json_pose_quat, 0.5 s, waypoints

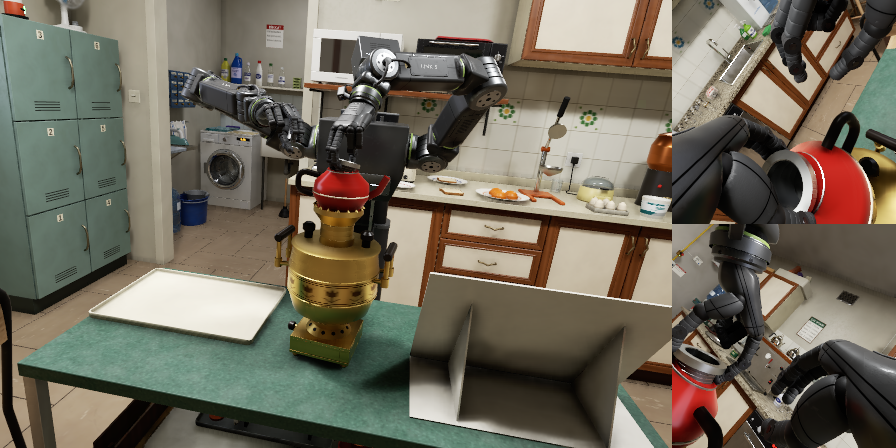R 563 -102 445, 53 45 -72, 55 47 69, 22, tips 12 22 104, 20 57 105, 5 57 105, -8 34 55, -18 32 50. L 554 0 415, -2 5 -100, -92 40 4, 49, tips 13 -8 104, 20 -69 105, 6 -70 105, -8 -36 48, -18 -35 43. Base. Camera 1371 96 532, -95 -12 -29, -15 99 8
{"right": {"position": [0.563, -0.102, 0.445], "rotation": [0.159, 0.391, 0.841, 0.339], "gripper": 0.022, "thumb": [0.012, 0.022, 0.104], "index": [0.020, 0.057, 0.105], "middle": [0.005, 0.057, 0.105], "ring": [-0.008, 0.034, 0.055], "little": [-0.018, 0.032, 0.050]}, "left": {"position": [0.554, 0.000, 0.415], "rotation": [0.004, -0.547, 0.837, 0.025], "gripper": 0.049, "thumb": [0.013, -0.008, 0.104], "index": [0.020, -0.069, 0.105], "middle": [0.006, -0.070, 0.105], "ring": [-0.008, -0.036, 0.048], "little": [-0.018, -0.035, 0.043]}, "base": [0.000, 0.000, 0.000]}

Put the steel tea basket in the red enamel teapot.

{"right": {"position": [0.563, -0.102, 0.444], "rotation": [0.159, 0.391, 0.841, 0.338], "ring": [-0.008, 0.034, 0.054], "little": [-0.018, 0.033, 0.050]}, "left": {"position": [0.555, 0.000, 0.414], "rotation": [0.002, -0.514, 0.858, 0.024], "gripper": 0.034, "thumb": [0.013, -0.019, 0.103], "index": [0.019, -0.065, 0.105], "middle": [0.005, -0.064, 0.104], "little": [-0.018, -0.035, 0.044]}}
